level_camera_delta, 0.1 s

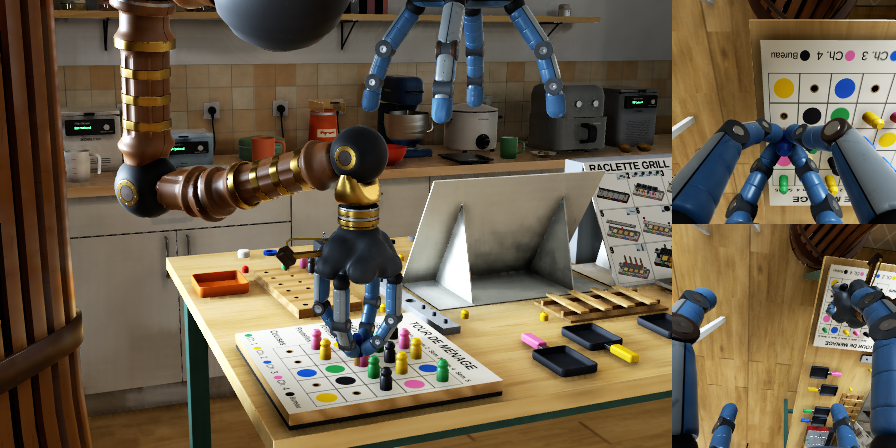R 148 74 966, 0 100 0, 32 0 95, 195, tips 0 -110 179, 109 0 179, 0 109 179, -109 0 179. L 33 445 1131, 0 100 0, -91 0 42, 12, tips 0 16 177, 16 0 178, 0 -16 177, -16 0 177. Camera 551, 0 23 97, 100 0 0

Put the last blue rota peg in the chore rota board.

R500500500500500500500 L500506500500500500488t500477485i465502474m502534475r535498474
